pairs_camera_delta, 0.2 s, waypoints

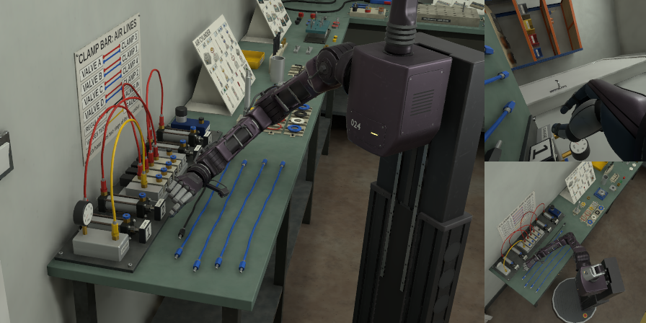R -171 125 1611, -61 77 -21, 8 -20 -98, 10, tips 13 23 105, 13 55 106, 5 37 62, -8 34 55, -18 33 50. Base. Camera 924, 3 -89 -45

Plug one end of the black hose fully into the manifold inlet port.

position x=-4 y=+7 z=+10 rotation rx=+8.9 ry=-13.4 rz=+3.4 grip=+1 thumb thumb_x=+0 thumb_y=+0 thumb_z=+0 index index_x=+0 index_y=+0 index_z=+0 middle middle_x=+0 middle_y=+0 middle_z=+0 ring ring_x=+0 ring_y=+0 ring_z=+0 little little_x=+0 little_y=+0 little_z=+0 | base forward=+0 left=+0 turn_left=+0.0
